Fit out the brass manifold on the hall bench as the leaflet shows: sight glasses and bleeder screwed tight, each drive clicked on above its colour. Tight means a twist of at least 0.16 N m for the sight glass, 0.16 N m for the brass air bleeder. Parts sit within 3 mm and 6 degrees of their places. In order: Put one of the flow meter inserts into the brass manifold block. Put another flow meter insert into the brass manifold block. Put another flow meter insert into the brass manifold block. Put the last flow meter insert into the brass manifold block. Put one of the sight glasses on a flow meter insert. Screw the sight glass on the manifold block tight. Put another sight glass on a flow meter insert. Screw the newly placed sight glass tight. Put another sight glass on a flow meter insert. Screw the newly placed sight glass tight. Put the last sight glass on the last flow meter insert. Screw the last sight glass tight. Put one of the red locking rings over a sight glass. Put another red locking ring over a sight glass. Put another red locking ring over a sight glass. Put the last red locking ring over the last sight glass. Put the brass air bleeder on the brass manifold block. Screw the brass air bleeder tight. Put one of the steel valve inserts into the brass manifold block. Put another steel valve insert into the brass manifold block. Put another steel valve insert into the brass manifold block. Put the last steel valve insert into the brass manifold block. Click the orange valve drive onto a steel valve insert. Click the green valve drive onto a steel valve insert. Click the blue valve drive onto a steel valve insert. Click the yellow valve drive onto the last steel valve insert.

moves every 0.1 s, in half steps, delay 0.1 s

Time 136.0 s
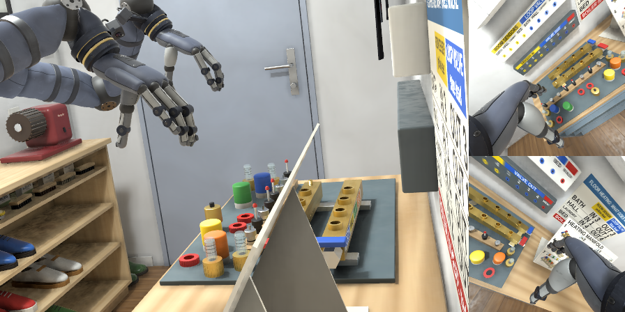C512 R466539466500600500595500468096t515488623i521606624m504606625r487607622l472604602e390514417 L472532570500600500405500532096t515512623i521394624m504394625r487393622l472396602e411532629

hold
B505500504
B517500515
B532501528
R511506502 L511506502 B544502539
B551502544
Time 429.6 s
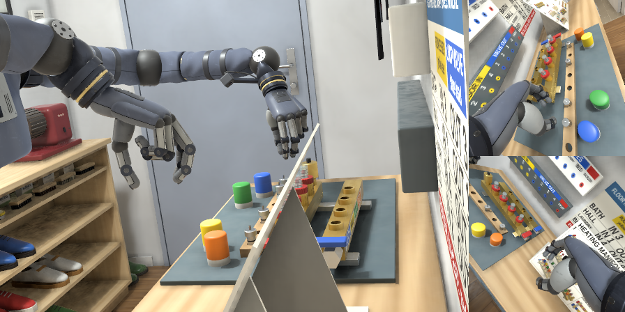C512 R467550448501600500600499509046t515516624i524577625m506577625r490540566l479539559e396490380 L518575572501600500468500595030t515475624i524430625m506430625r490460566l478461559e441521625

L494534509500490500500t500503500i500499500m500499500
L498518501t500502500m500499500
hold
hold
hold
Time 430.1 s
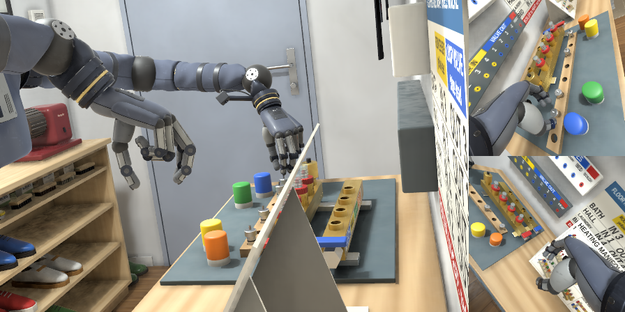C512 R467550448501600500600499509046t515516624i524577625m506577625r490540566l479539559e396490380 L516583576500600500460500591032t515477624i524429625m506430625r490460566l478461559e437524628

hold
L502514499
L503526498e505504494
L503532500
L503528500
L500520500
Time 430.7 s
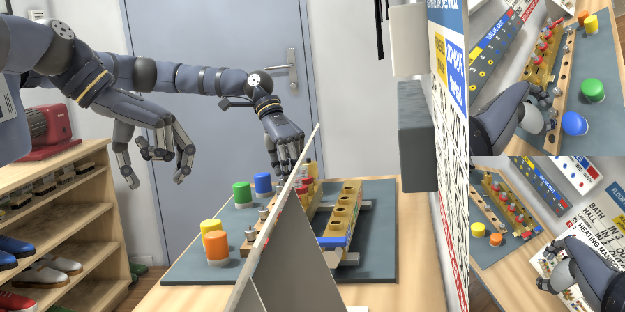C512 R467550448501600500600499509046t515516624i524577625m506577625r490540566l479539559e396490380 L517588576500600500460500592032t515477624i524429625m506430625r490460566l478461559e438525627

L500510500
hold
hold
Lt500496500i500504500m500504500
Lt500495500m500505500
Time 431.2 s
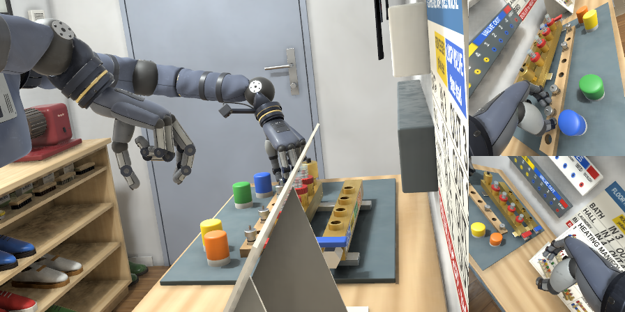C512 R467550448501600500600499509046t515516624i524577625m506577625r490540566l479539559e396490380 L517591576500600500460500592032t515477624i524429625m506430625r490460566l478461559e438526626

Li500505500m500505500
Lt500496500i500505500m500505500
Lt500497500i500505500m500505500
Lt500496500i500505500m500505500
Lt500496500i500505500m500505500
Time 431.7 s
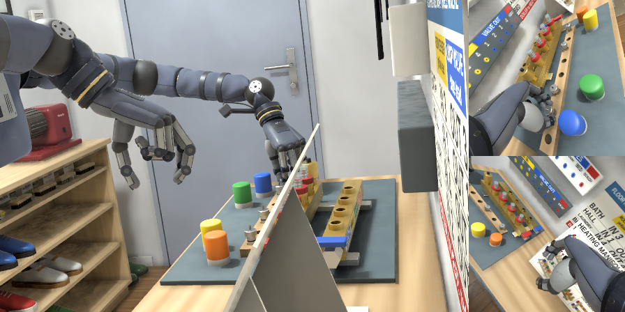C512 R467550448501600500600499509046t515516624i524577625m506577625r490540566l479539559e396490380 L517591576500600500460500592017t515470624i524438625m506438625r490460566l478461559e438526626

Lt500501500i500505500m500500499
Lt500496499i500501499m500502499
Lt501489497i499503498m500504498r500500498l501500498
Lt501488497r500500497
L500498500i499504499m500504498r500500497l501499497
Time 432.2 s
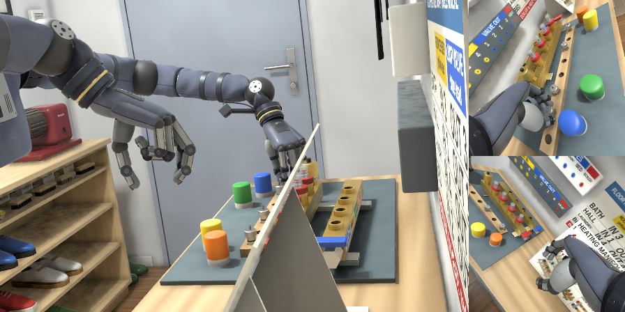C512 R467550448501600500600499509046t515516624i524577625m506577625r490540566l479539559e396490380 L517591576500600500460500592014t515469624i524439625m506440625r490460565l479461558e438526626

L500496500i499505499m500505498r500500497
L500492500r500500497l501500498
L500488500t501490497m500506498r500500497l500500498
L500486500t501489497r500500497l500500498
L499486498l500500498
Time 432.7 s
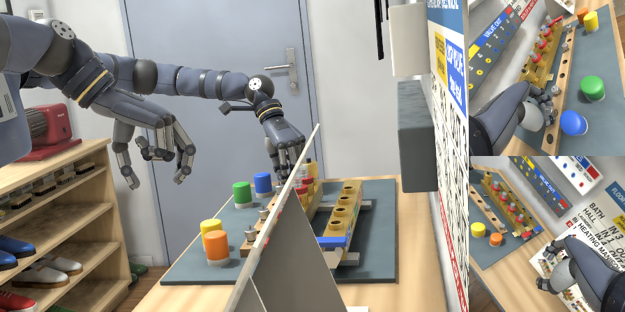C512 R467550448501600500600499509046t515516624i524577625m506577625r490540566l479539559e396490380 L517589576500600500460500592014t515469624i524439625m507440625r490460560l479460554e438525627

L499484498i499506498r500499497l500499498
L500480500l500499498
L500472500500498500500t501488496
L502462499500494500500m499506497r500499499l500499499
L508438491500484500500
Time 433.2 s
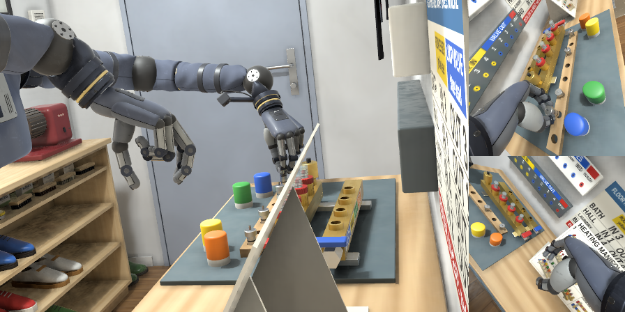C512 R467550448501600500600499509046t515516624i524577625m506577625r490540566l479539559e396490380 L517583576500600500459500591014t515469624i524440625m507440625r490459557l478459552e437524628

L517416477500476500500m499507497r500499499
L527416457500472500500t501487497r499499499e518462491
L536430438500472500500i499506498e535466473
L546450425500472500500t501486496e547474457
L553470417500470500500r500499500
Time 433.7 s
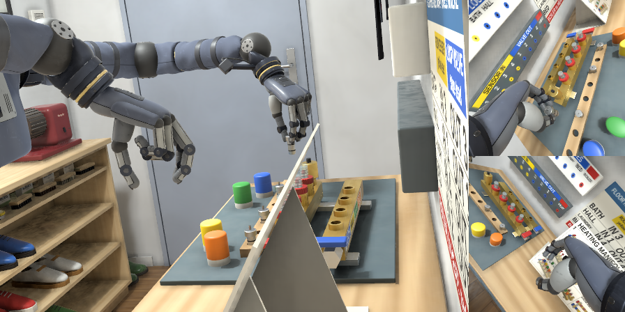C512 R467550448501600500600499509046t515516624i524577625m506577625r490540566l479539559e396490380 L524564565500600500438500579013t515469624i524440625m506441625r490458556l478458551e441515626

L555488413500470500500
L555500411500472500500
L554516412500472500500
L553528415500470497500
L546544425500470497500
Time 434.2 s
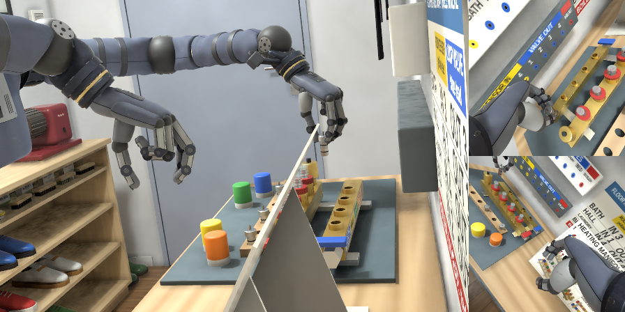C512 R467550448501600500600499509046t515516624i524577625m506577625r490540566l479539559e396490380 L539563541499600500419500559013t515468624i524440625m506440625r490457556l478458551e456513606

L538554438500474500500
L522550463500484500500
L506538488500492497500
L500520500
hold
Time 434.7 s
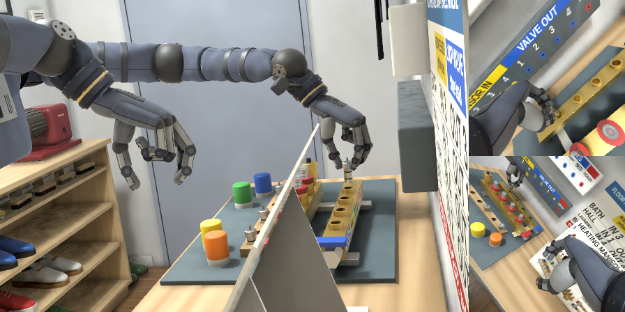C512 R467550448501600500600499509046t515516624i524577625m506577625r490540566l479539559e396490380 L546575529500600500410500544013t515468624i524440625m506440625r490457556l478458551e462518590

L498502501
hold
hold
hold
hold
L498502501499500498500e498492507
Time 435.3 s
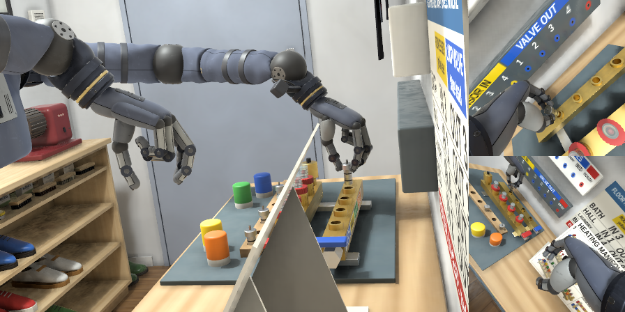C512 R467550448501600500600499509046t515516624i524577625m506577625r490540566l479539559e396490380 L546575529500600500410500545013t515468624i524440625m506440625r490457556l478458551e461518590

L494508499498500497500e497498510
L496510498498500497500
L499512498
L500512500
L499508498
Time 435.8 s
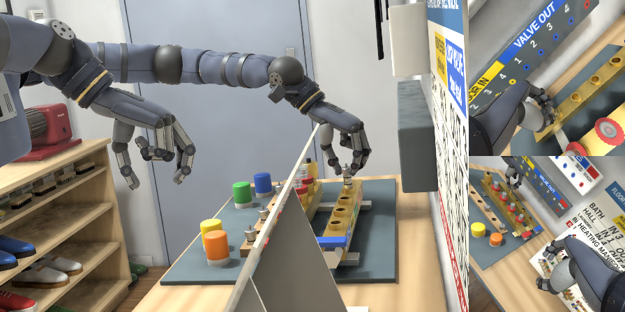C512 R467550448501600500600499509046t515516624i524577625m506577625r490540566l479539559e396490380 L545577529502600499410503544013t515468624i524440625m506440625r490457556l478458551e461519591

L500504500
hold
hold
hold
L499510498
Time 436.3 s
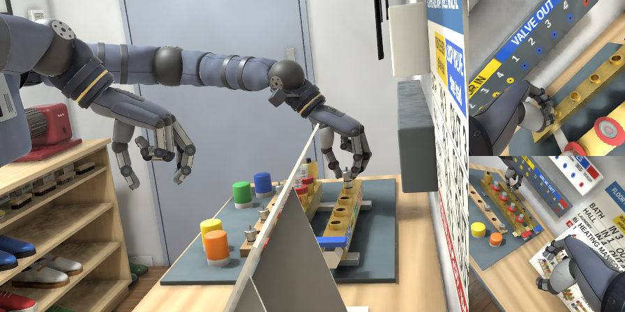C512 R467550448501600500600499509046t515516624i524577625m506577625r490540566l479539559e396490380 L545579529502600499410503545013t515468624i524440625m506440625r490457556l478458551e461520591

L499522498
L499528498
L498526501t500490497i499506498m500505498
L498514501500498500500t500497499i500502499m500502499
Lt500501500i500499500m500499500
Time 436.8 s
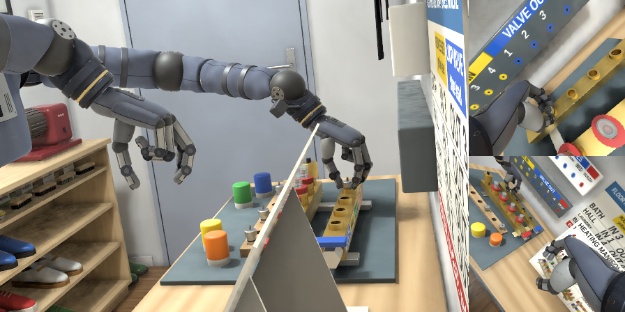C512 R467550448501600500600499509046t515516624i524577625m506577625r490540566l479539559e396490380 L546584529503600498410503544013t515469624i524440625m506441624r490457556l478458551e461522590

L498504501t500501500i500497500m500497500
L500500500t500503500i500496500m500496501
L498486501t500504500i500496500m500495501
L495468504500498500500t500506500i500493500m500490501r500502503l501502502
L481448522500496500500m500493500r500501503l501503503
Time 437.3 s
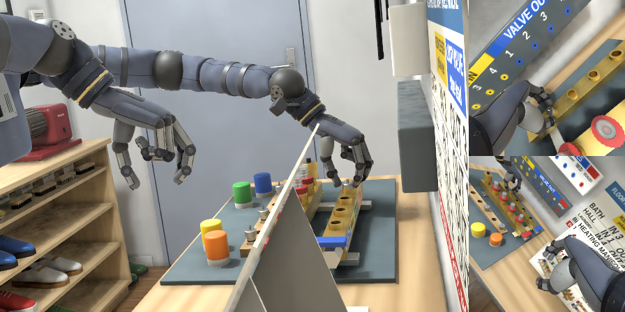C512 R467550448501600500600499509046t515516624i524577625m506577625r490540566l479539559e396490380 L545582529502600499410503544023t515473624i524435625m506435625r490457556l478458551e461522590

L465438539501494502500m501496500r500502506l500501504e482462566
L446442558501492502500r500500504l500501504e471462585
L434454568501492502500r500500502e462472589
L428470574500492503500r500500502e452482589
L428484577500492503500r500500502l501500502e444486588
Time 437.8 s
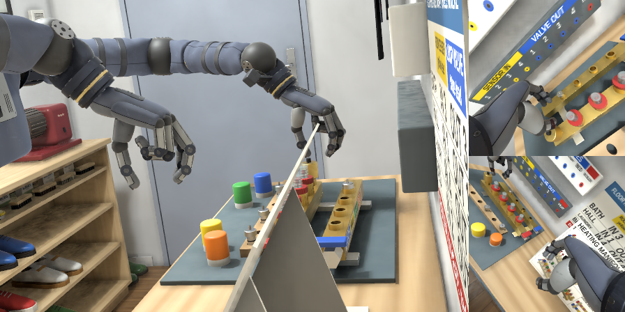C512 R467550448501600500600499509046t515516624i524577625m506577625r490540566l479539559e396489380 L530567545502600499407502537032t515477624i524430625m507430625r490459563l478461557e452513613

L428508577501492504500r500500502
L430530573501492504500r500500502
L442556559501492502500l500500501
L459574541501492502500r500501501
L479566521r500501501
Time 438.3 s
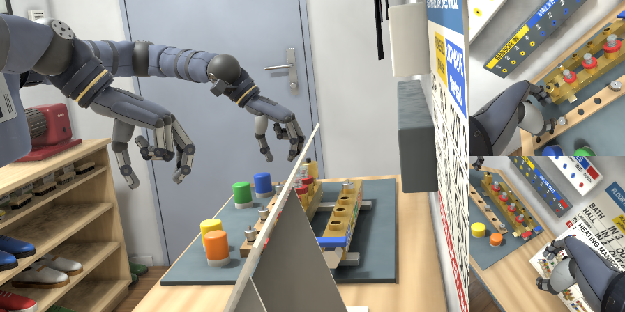C512 R467550448501600500600499509046t515516624i524577625m506577625r490540566l479539559e396490380 L514576561501600500405501530032t515477624i524430625m507430625r490459565l479461559e439514628

L492546506501498502500
L499524498
hold
hold
hold
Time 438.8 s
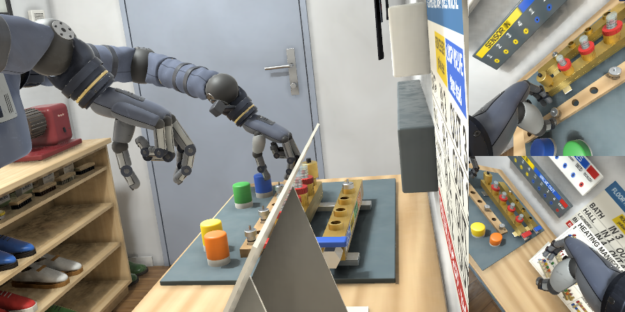C512 R467550448501600500600499509046t515516624i524577625m506577625r490540566l479539559e396490380 L513584563500600500404500528032t515477624i524430625m507430625r490460566l479461559e437518629

hold
hold
L502512499
L502524499
L502528499e505506494
L502526499e505506494
